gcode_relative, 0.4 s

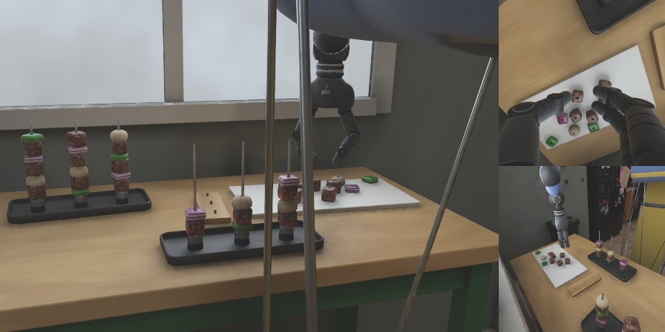R 757 -270 126, -1 0 -100, 62 78 0, 35, tips 0 -29 176, 15 28 178, -15 29 178. Camera -246 346 414, 89 -38 -26, -39 -92 2

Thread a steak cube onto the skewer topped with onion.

G91 G1 X16.4 Y-26.9 Z-35.7 A0.0 B0.2 C-5.7 S36.2
M100 (thumb) 0.0 0.9 -0.2
M100 (index) 0.0 -1.1 -0.4
